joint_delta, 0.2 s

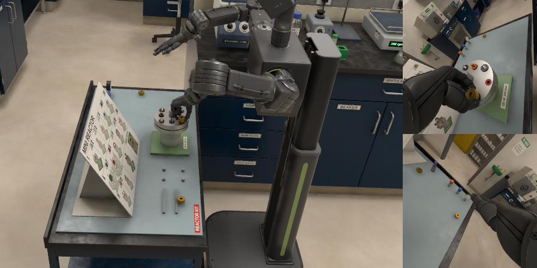R joints 94 99 -95 133 66 -60 39, 408 -370 208, 0 -1 -100, 100 1 0, 23, tips 46 87 62, 23 120 82, 4 125 90, -15 122 82, -33 103 72. L joints 120 31 -130 139 45 -45 88, 376 37 166, -2 2 -100, -76 65 2, 18, tips 12 -23 104, 20 -53 105, 4 -54 105, -8 -34 48, -18 -34 43. Torso joints 730. Base. Camera 451 1534 1146, -8 -82 -57, -100 4 8

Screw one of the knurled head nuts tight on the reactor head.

R500500500500499500500502t500500500i500500500m500504496r500500500l500499500 L510544469451624688151485t499483494i499508498m500511496r499499499l500499500 B500500500
